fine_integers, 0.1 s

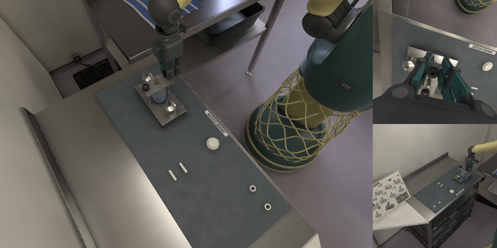R 656 -510 167, 0 0 -100, 26 97 0, 25. Camera 995 -165 755, -34 -26 -90, -64 76 2
65639,-50953,16699,-4071,-31140,-30,2522

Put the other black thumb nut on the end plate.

65675,-50898,16646,-4073,-31146,-9,33
